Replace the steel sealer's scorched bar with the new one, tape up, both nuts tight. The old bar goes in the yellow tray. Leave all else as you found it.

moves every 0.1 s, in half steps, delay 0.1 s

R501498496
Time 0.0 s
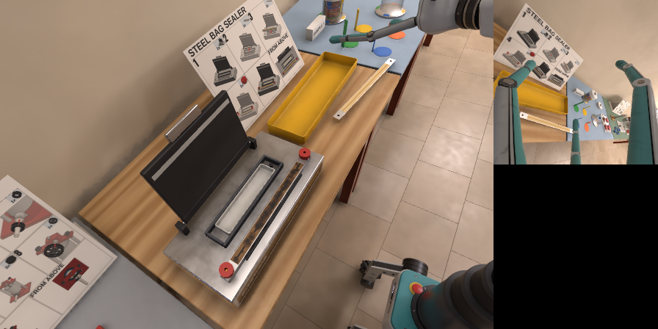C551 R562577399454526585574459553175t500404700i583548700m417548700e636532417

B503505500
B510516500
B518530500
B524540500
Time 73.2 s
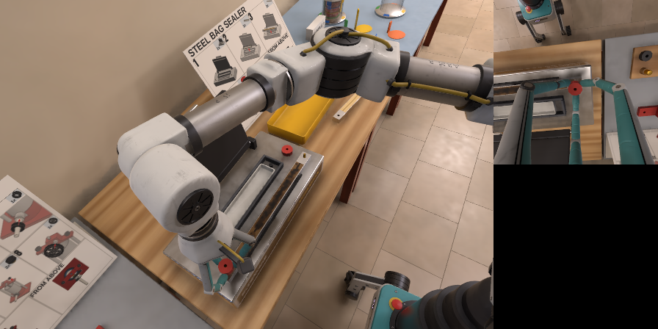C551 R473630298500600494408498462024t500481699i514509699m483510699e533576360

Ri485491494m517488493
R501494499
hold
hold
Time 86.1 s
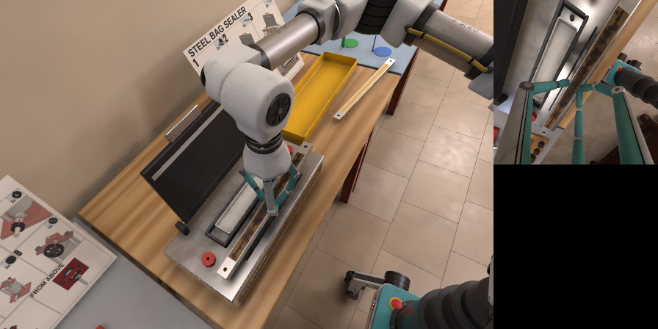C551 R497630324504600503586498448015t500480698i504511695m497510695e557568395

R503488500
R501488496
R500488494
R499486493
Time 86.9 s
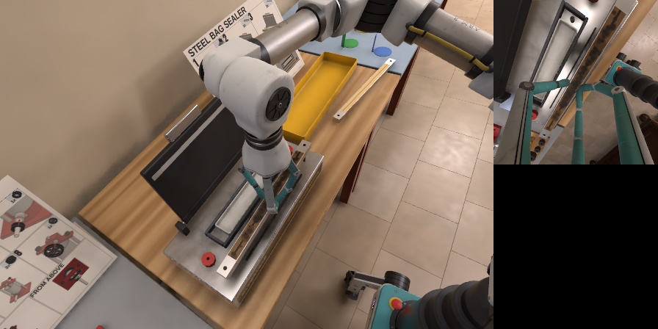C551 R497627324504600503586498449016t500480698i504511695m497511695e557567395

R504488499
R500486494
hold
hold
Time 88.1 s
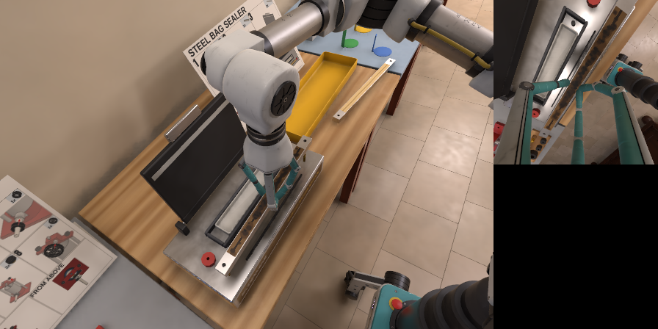C551 R497624325500600506586503449016t500480698i504511695m497511695e558564395

R547484586521500530500
R553490610519498526500e608490574
R557494623515500521500e623504581
R560494628514500517500e633512580
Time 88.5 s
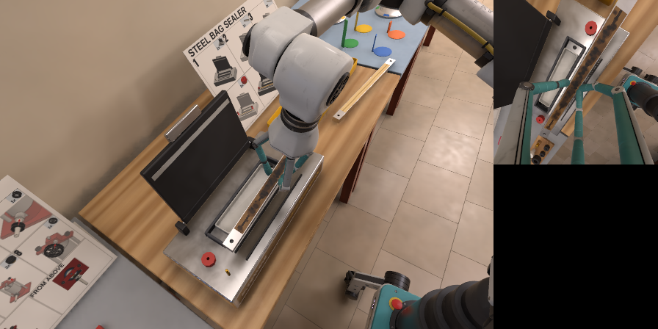C551 R503621336483597518583524450016t500480698i504511695m498511695e570560403

R560496631510500513500e639524574
R560496631510500510500e646532570
R562496633e648540560
R562496633504500504500e649542548
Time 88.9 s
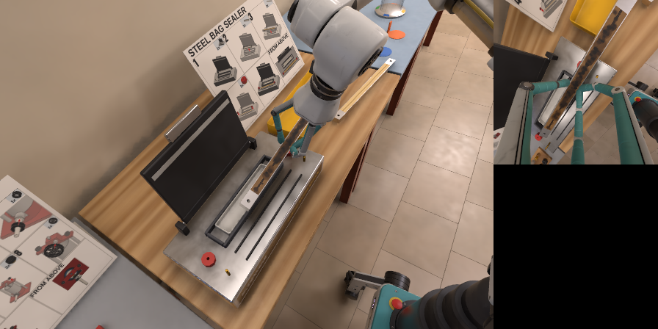C551 R513621357474594523581534452016t500481698i504511695m498511695e592562415

R560496634
R560496634501500499500
R557496634499500496500
R556496635496500493500
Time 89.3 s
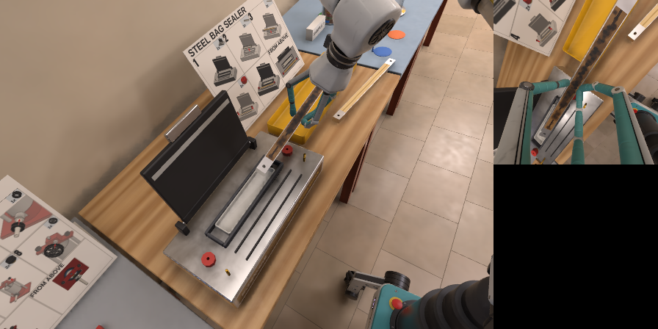C551 R522621379473593525580536453016t500481698i504511695m498511695e615569422

R554496634496500490500
R554494637493500487500e588532499
R550492638490500484500e569522497
R546492639488500481500
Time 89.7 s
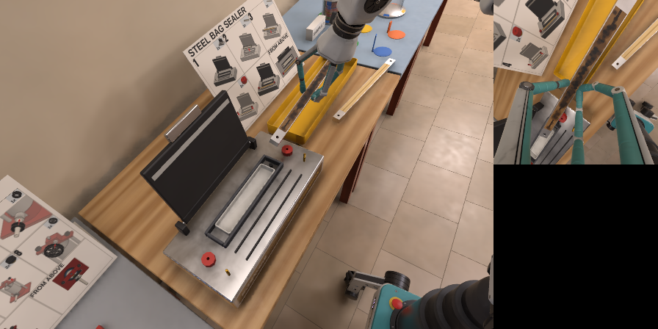C551 R531622400477595522582531452016t500481698i504511695m498511695e631576423

R542494641485500476500
R537500639483500471500
R528520626479500467500
R521542605479500467500
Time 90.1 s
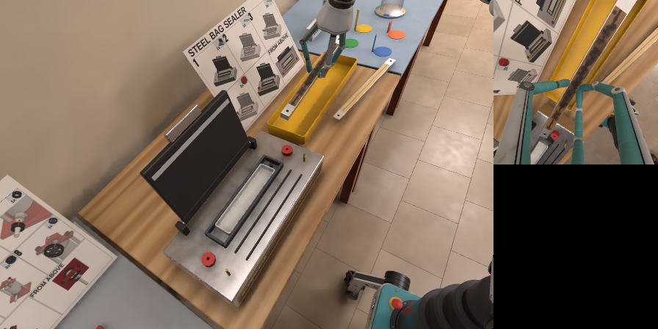C551 R537621423489598514585516450016t500480698i504511695m498511695e636578423

R514560570483500474500
R509568538
R507558516
R504544501
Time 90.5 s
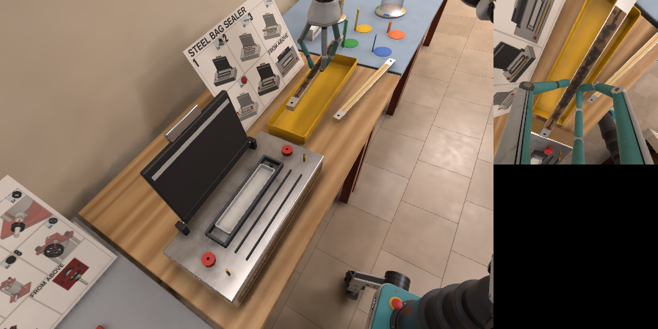C551 R540630437504600503586498450016t500480698i504511695m498511695e629579424

R500524497
hold
hold
R501496496
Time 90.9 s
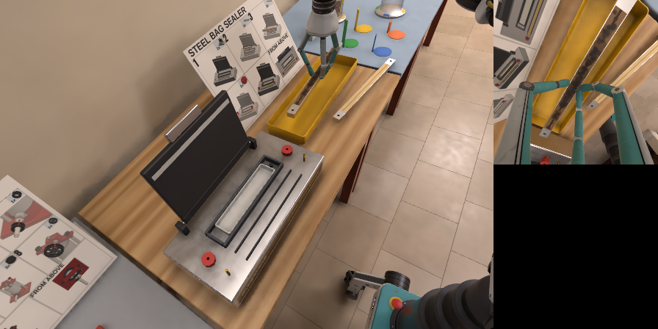C551 R540636438505600503586497450016t500480698i504511695m498511695e629581424

hold
hold
R501506499
R501518499e506502500
R503536497
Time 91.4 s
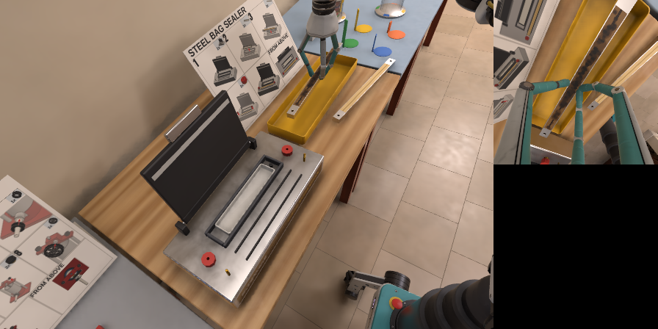C551 R540637438505600503586498450016t500480698i504511695m498511695e629581424

R503548497
R503556497
R503560497
R503556497
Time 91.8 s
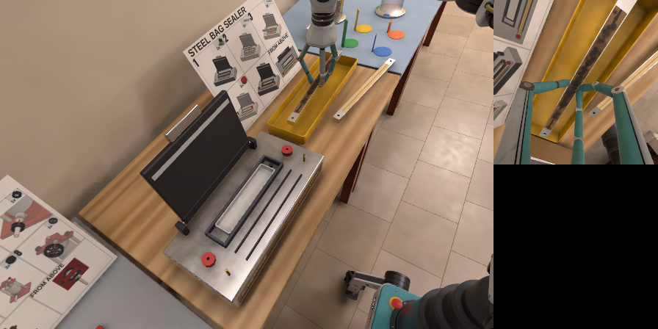C551 R540645438505600503586497449016t500480698i504511695m498511695e630583424

R501548496
R501534496
R501526496t500533487i472478483m528477483
Rt500512497i490492496m510492496
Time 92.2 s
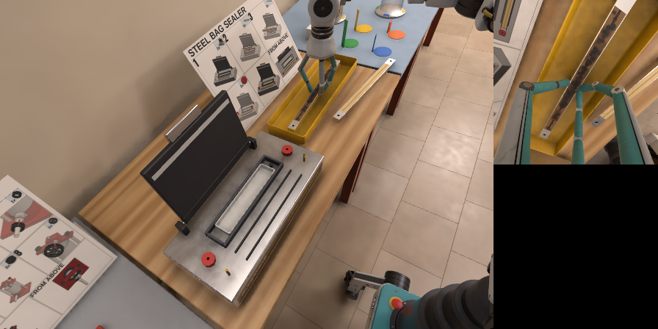C551 R541654438505600503586497450016t500480698i504511695m498511695e630585424

Rt500499500i501500500m499500500
R500502497i501500500m499500500
Rt500498500i501500500m498500500
Rt500498500i501500500m499500500
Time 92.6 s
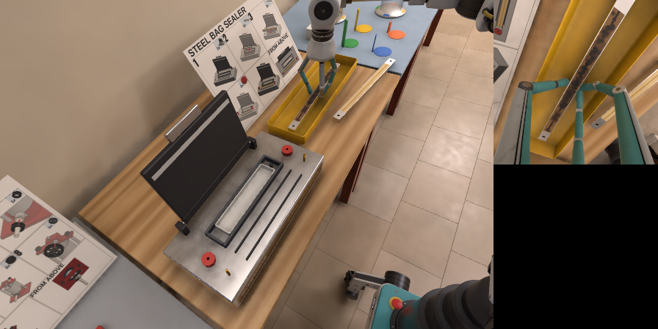C551 R541655438505600503586498449020t500478699i507512696m496512696e631586424

Rt500495500i507502501m492502501
Rt500491500i517504502m482504502
Rt500494501i519503503m478505503
Rt500498501i512501502m487501502
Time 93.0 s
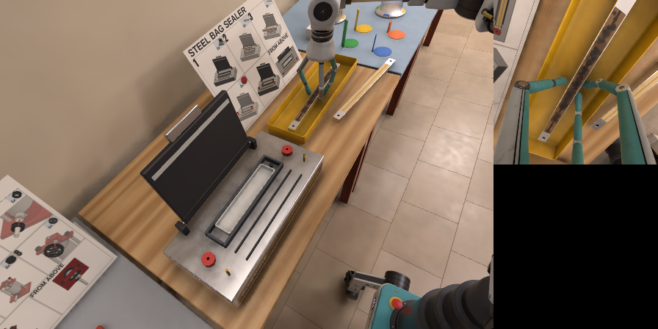C551 R540655438505600503586498450038t500470699i518515698m483515698e630586424

Ri504499501m496499501
Rt500501500i500499500
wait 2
R501482499t500497500i502501500m497501500
R501464499
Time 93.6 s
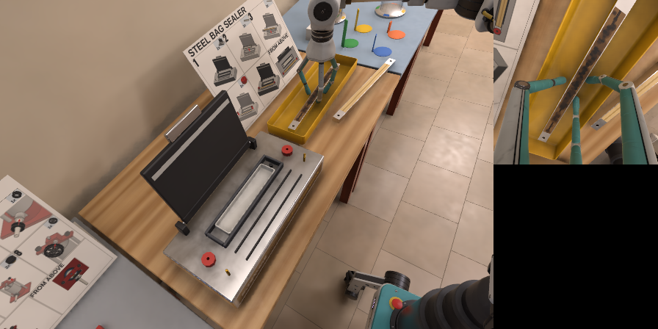C551 R540655438505600503586498450047t500470700i526515699m475515699e630586424

R504442499i502501500
R511426497501500501500
R534422495510502507500
R559424495521504513500
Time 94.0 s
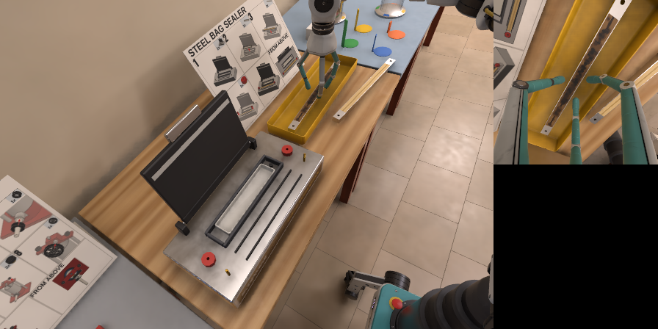C551 R541649439505600503586498450052t500468700i528516699m472516699e631585424

R595446494525508515500
R619466496524510513500
R632486498517512506500
R634494501508512500500
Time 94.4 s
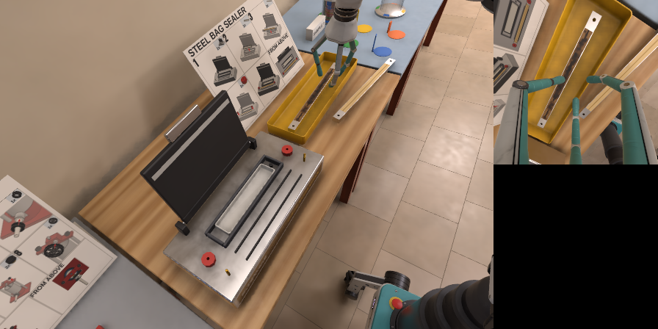C551 R553640438498599515584510447052t500468700i528516699m472516699e647586422

R629500503497512497500
R619506505487512493500
R597518506476512490500
R573528507471512487500
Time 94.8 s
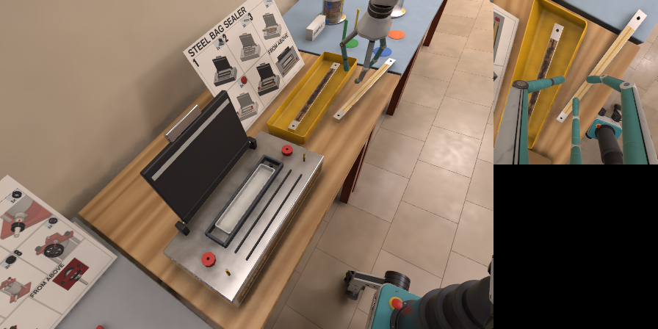C551 R573640439498599517581511442052t500468700i528516699m472516699e665591415

R545534504476510490500
R524532502
R511520497494504497500
hold
